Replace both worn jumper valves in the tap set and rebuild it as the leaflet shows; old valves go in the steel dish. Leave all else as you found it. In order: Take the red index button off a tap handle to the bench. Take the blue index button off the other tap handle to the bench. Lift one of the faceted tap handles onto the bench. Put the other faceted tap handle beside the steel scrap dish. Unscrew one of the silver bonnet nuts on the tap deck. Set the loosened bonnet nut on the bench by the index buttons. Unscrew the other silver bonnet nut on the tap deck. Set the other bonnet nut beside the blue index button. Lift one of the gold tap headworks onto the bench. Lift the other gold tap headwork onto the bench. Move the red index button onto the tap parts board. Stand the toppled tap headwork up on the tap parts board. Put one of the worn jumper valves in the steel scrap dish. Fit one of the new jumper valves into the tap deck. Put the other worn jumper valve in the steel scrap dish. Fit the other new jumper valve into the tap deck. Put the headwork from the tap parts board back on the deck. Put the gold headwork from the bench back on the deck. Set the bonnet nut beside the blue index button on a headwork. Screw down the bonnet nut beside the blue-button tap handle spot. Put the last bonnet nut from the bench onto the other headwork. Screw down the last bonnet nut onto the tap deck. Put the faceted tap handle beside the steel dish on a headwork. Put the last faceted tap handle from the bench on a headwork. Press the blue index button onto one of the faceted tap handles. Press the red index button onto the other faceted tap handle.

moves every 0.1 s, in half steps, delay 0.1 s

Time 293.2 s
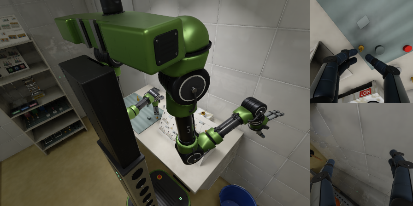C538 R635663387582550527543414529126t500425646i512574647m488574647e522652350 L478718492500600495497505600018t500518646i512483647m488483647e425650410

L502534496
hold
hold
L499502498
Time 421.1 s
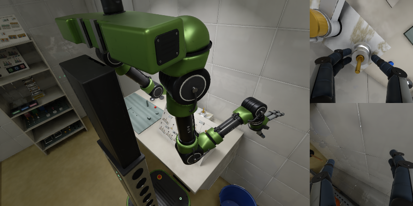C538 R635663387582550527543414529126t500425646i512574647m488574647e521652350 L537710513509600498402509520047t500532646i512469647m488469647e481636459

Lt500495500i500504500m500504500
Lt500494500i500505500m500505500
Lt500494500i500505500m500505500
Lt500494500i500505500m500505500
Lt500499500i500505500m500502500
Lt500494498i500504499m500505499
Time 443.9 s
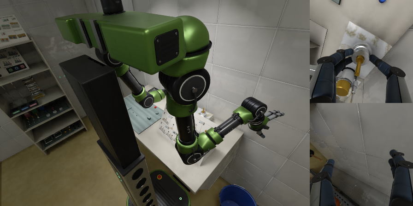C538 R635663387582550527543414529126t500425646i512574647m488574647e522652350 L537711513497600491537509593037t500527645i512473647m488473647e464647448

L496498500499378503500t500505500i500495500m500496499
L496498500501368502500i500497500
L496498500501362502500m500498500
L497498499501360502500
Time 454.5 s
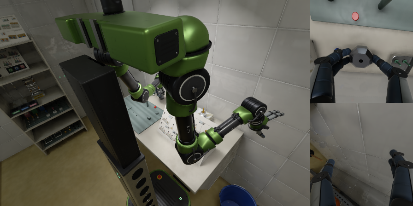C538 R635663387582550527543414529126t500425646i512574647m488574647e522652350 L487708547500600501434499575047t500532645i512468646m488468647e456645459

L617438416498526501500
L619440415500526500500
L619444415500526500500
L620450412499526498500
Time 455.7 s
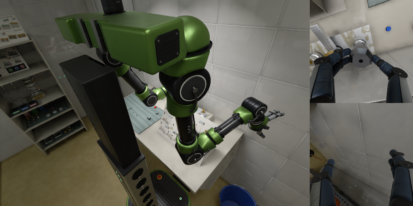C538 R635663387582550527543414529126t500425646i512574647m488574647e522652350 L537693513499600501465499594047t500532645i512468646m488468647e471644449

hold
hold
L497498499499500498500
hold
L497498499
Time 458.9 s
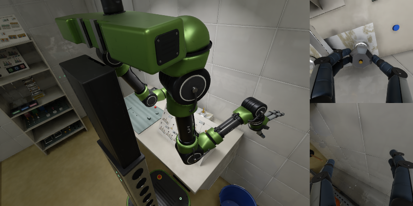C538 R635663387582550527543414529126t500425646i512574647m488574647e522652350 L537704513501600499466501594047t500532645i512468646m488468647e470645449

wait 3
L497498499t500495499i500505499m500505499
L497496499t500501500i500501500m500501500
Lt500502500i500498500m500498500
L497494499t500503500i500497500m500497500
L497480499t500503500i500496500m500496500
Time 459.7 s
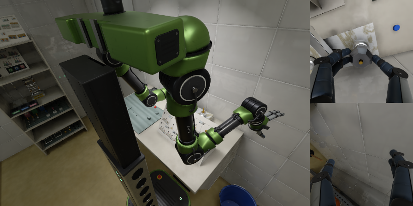C538 R635663387582550527543414529126t500425646i512574647m488574647e522652350 L537704513501600499466501594050t500534645i512466647m488466647e470645449

L497462502t500508500i500492500m500492500
L483444515t500508500
L468436533500498500500m500495500
L444450559501496502500
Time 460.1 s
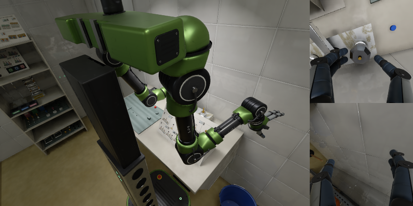C538 R635663387582550527543414529126t500425646i512574647m488574647e522652350 L536698514501600499466501594064t500541645i512459647m488459647e470645449

L424474580501494502500
L409502594501492502500
L405522599500492500500
L404536601500492500500
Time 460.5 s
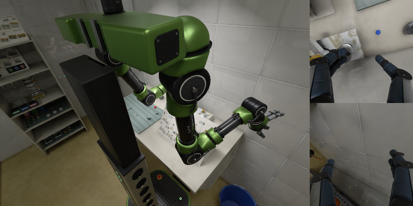C538 R635663387582550527543414529126t500425646i512574647m488574647e522652350 L525695526501600499463501593067t500542645i512458647m488458647e467645452

L406542600503494501500
L407550598503494501500
L408554595503494501500
L409560594
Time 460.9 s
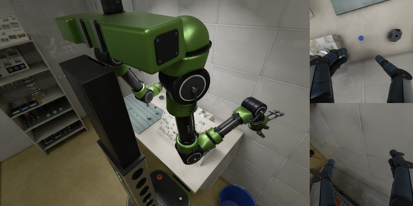C538 R635663387582550527543414529126t500425646i512574647m488574647e522652350 L511701541501600499460501592067t500542645i512458647m488458647e464644457

L411562593503496501500
L413566592
L415568588503496501500
L425568577
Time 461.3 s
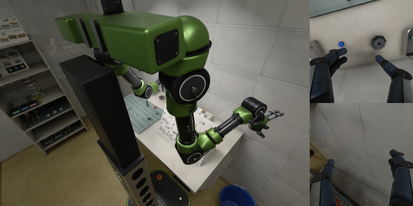C538 R635663387582550527543414529126t500425646i512574647m488574647e522652350 L497711556500600500458500591067t500542645i512458647m488458647e462642465

L439562565
L459544541
hold
hold
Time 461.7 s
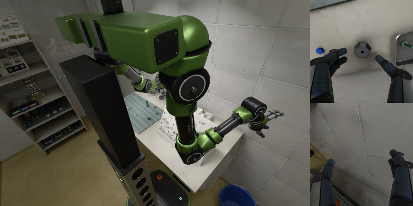C538 R635663387582550527543414529126t500425646i512574647m488574647e522652350 L488721566500600500457500590067t500542645i512458647m488458647e461636475

hold
hold
hold
hold
hold
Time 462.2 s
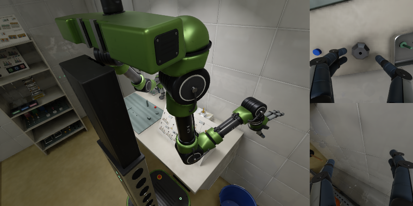C538 R635663387582550527543414529126t500425646i512574647m488574647e521652350 L488721566500600501457499590067t500542645i512458647m488458647e461636476

hold
L501498497
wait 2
L503522498498500501500
L503544498
L503556498
L502552499500502500500
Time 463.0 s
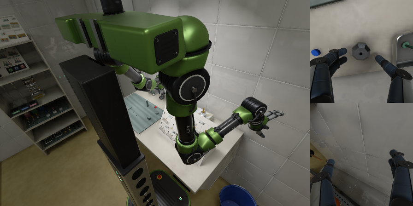C538 R635662387582550527543414529126t500425646i512574647m488574647e521652350 L488724566500600500457500590067t500542645i512458647m488458647e462634478

L501536497
hold
hold
hold
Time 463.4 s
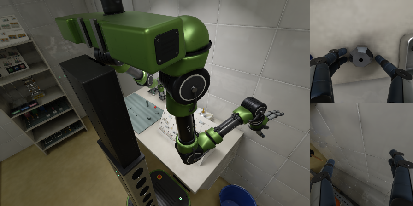C538 R635663387582550527543414529126t500425646i512574647m488574647e521652350 L489731566500600500457500590067t500542645i512458647m488458647e465629484

hold
hold
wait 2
L498496497
hold
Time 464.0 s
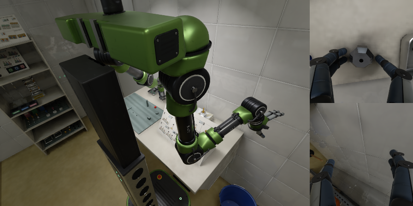C538 R635663387582550527543414529126t500425646i512574647m488574647e521652350 L489732566500600500457500591067t500542645i512458647m488458647e465629484

L497496495
hold
hold
hold
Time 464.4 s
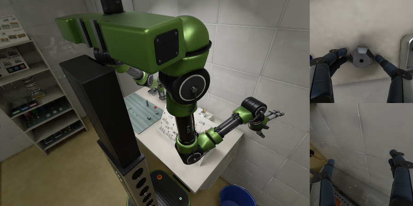C538 R635663387582550527543414529126t500425646i512574647m488574647e521652350 L489731566500600500457500591067t500542645i512458647m488458647e465629484

hold
Lt500495500i500505500m500505500
hold
Lt500495500i500505500m500505500
Lt500495500i500505500m500505500
Lt500495500i500505500m500505500
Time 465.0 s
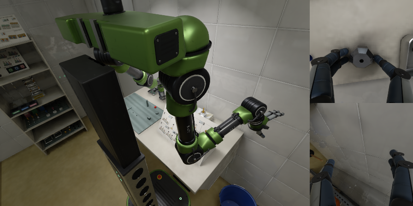C538 R635663387582550527543414529126t500425646i512574647m488574647e521652350 L489731566500600500457500591059t500538645i512462647m488462647e465629484

Lt500495500i500505500m500505500
Lt500495500i500505500m500505500
Lt500495500i500505500m500505500
Lt500498500i500502500m500502500
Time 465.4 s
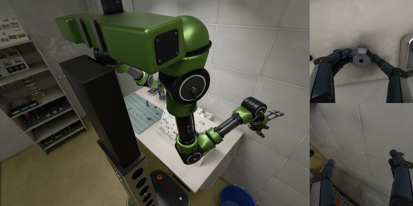C538 R635663387582550527543414529126t500425646i512574647m488574647e521652350 L489731566500600500457500591049t500533645i512467647m488468647e465629484

Lt500494499i500505499m500505499
Lt500490497i500508498m500508498
Lt500489497
Lt500488497i500509498m500509498
Lt500489498
L499488498
L501470497
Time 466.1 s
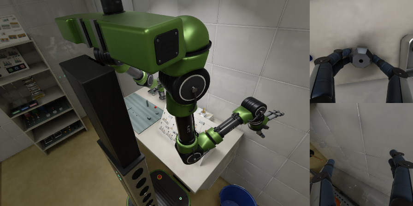C538 R635663387582550527543414529126t500425646i512574647m488574647e521652350 L489731566500600500457500591047t500532645i512468646m488468647e465629484

L506444490
L514414477500504500500
L530394461500508500500
L547388442500514500500
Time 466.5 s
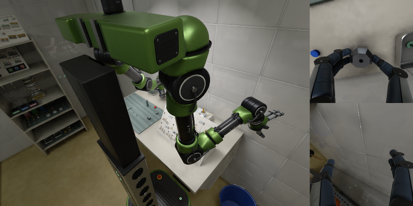C538 R635663387582550527543414529126t500425646i512574647m488574647e521652350 L490723565500600500458500591047t500532645i512468646m488468647e463635478

L563394425499518498500
L573404412497520499500
L581416405497524499500
L588426401498526501500
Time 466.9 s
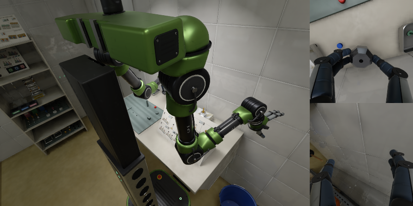C538 R635663387582550527543414529126t500425646i512574647m488574647e521652350 L499707554500600500466500594047t500532645i512468646m488468647e461642465

L590436397500526500500
L593442395500528500500
L594450392499528498500
L594454392497530499500
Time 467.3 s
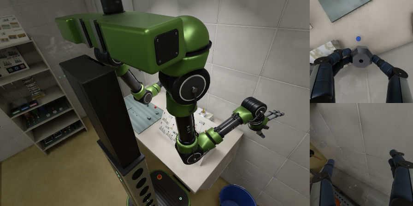C538 R635663387582550527543414529126t500425646i512574647m488574647e522652350 L513697539500600501480499598047t500532645i512468646m488468647e461645456

L593460391497530499500
L596464391500532500500
L595468390500532500500
L597472389500532500500
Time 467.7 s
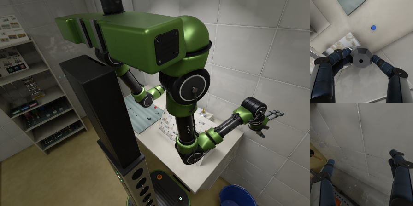C538 R635663387582550527543414529126t500425646i512574647m488574647e522652350 L529691522500600501496499600047t500532645i512468646m488468647e463647449

L597476389497532499500
L598480390499532498500
L598484390499532498500
L597488389499532498500
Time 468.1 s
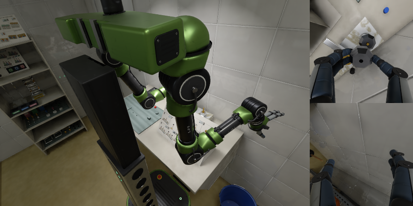C538 R635663387582550527543414529126t500425646i512574647m488574647e522652350 L544688505500600501514499599047t500532645i512468646m488468647e467646445

L597492389499530498500
L598496388499530498500
L595506390500530500500
L592516393500528500500
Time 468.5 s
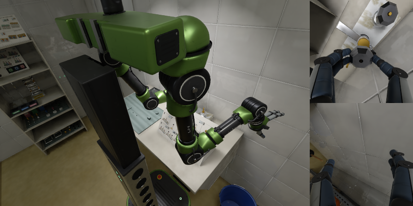C538 R635663387582550527543414529126t500425646i512574647m488574647e522652350 L559687488500600500530500595047t500532645i512468646m488468647e473645441

L577528410499524498500
L556536434499516498500
L532534460499510498500
hold
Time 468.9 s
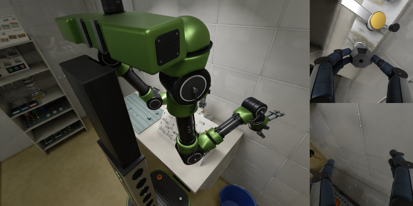C538 R635663387582550527543414529126t500425646i512574647m488574647e522652350 L571691475500600501541500591047t500532645i512468646m488468647e480643438

L503510493
hold
hold
hold
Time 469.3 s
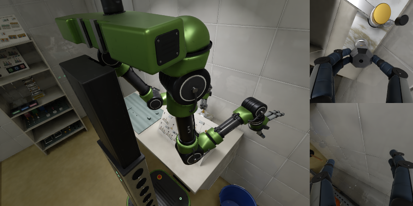C538 R635663387582550527543414529126t500425646i512574647m488574647e522652350 L573693474500600500542500591047t500532645i512468646m488468647e481642437

hold
hold
hold
L497498502
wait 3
L496502500
L496506500
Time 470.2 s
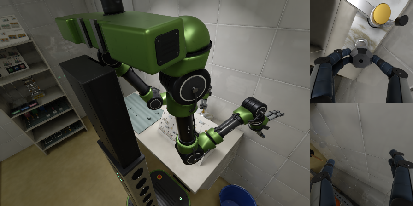C538 R635663387582550527543414529126t500425646i512574647m488574647e522652350 L573693474500600500542500591047t500532645i512468646m488468647e481642438

L496508500
L497510499
L497510499
L497510499
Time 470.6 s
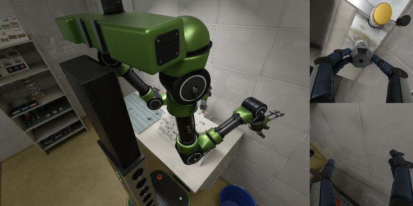C538 R635663387582550527543414529126t500425646i512574647m488574647e522652350 L572695474500600500542500591047t500532645i512468646m488468647e481642438

L497508499
hold
hold
hold
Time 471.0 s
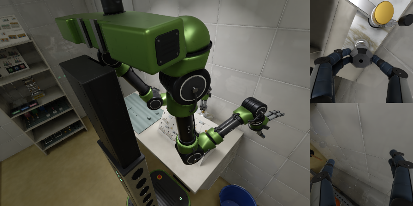C538 R635663387582550527543414529126t500425646i512574647m488574647e522652350 L572696474500600500542500591047t500532645i512468646m488468647e480642438

hold
L497508499
L497520499
L497532499
L497536499
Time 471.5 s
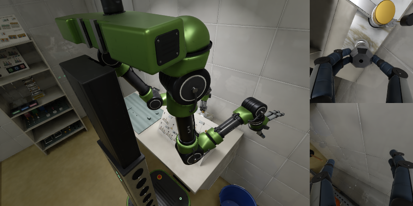C538 R635663387582550527543414529126t500425646i512574647m488574647e522652350 L572698474500600500542500591047t500532645i512468646m488468647e480642438

L496532500
L496524500
L496516500
hold
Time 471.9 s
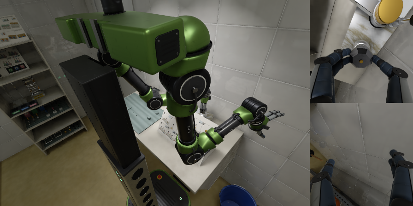C538 R635663387582550527543414529126t500425646i512574647m488574647e522652350 L572703474500600500542500591047t500532645i512468646m488468647e481642438

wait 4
L497498499t500492499i500507499m500507499
L497496499t500497500i500502500m500502500
Lt500501500i500499500m500499500
L498494501t500502500i500498500m500498500
L498478501t500503500i500497500m500497500
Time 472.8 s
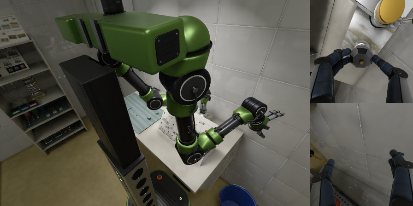C538 R635663387582550527543414529126t500425646i512574647m488574647e522652350 L572704474500600500542500591049t500533645i512467647m488467647e481642438

L495458503500498500500t500504500i500496500m500496500
L477436521498490501500t500508500i500492500m500492500
L455426541498480501500
L431430567498468501500
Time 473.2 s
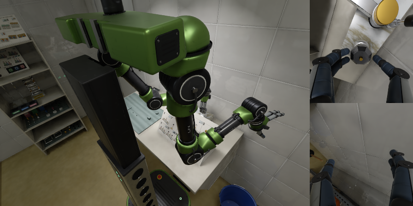C538 R635663387582550527543414529126t500425646i512574647m488574647e522652350 L572700474500600500542500591055t500536645i512464647m488464647e480642438

L410442587498460501500
L396460599497452502500t500501500
L390472605497448502500
L389484606497446502500
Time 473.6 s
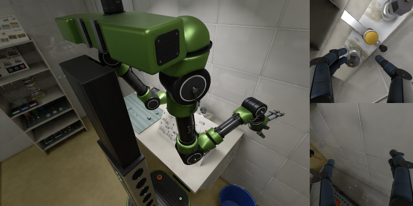C538 R635663387582550527543414529126t500425646i512574647m488574647e522652350 L562690484500600499527501596067t500542645i512458646m488459647e475644441

L387494607498444501500
L387504607498444501500
L387514607498442501500
L389524606498444501500
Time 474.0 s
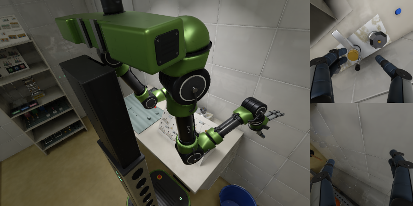C538 R635663387582550527543414529126t500425646i512574647m488574647e522652350 L543688503501600497494503600067t500543645i512458646m488458647e469646445

L390534605498444501500
L393548601498446501500
L397560597498448501500
L405578590500452500500
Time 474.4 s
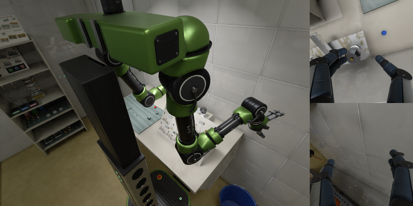C538 R635663387582550527543414529126t500425646i512574647m488574647e522652350 L527693519501600496465505593067t500543645i512458646m488458647e466646450

L412592583500456500500
L426610567500464500500
L441622554500470500500
L459624534
